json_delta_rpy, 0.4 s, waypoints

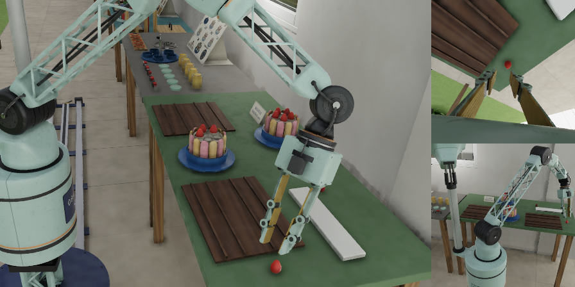R 734 -470 89, -30 -28 -91, 69 -72 0, 42. Base. Camera 478 -1209 743, 11 87 -47, 99 -9 7

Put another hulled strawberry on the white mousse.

{"arm": {"position": {"x": 4.3, "y": -13.9, "z": -27.1}, "rotation": {"roll": -0.8, "pitch": 0.5, "yaw": 2.0}}, "base": {"forward": 0.0, "left": -0.1, "turn_left": 0.0}}
